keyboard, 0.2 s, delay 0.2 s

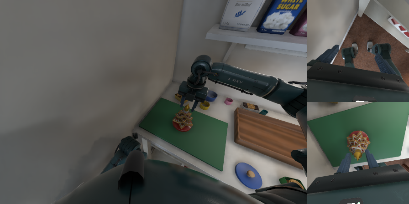R 166 379 353, -1 100 1, 87 1 -50, 44. L -84 601 164, 1 100 0, 98 -1 -21, 110. Base. Camera 1314, 0 70 71, 100 0 0

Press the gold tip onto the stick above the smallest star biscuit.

R> d2 r28 s1 z11
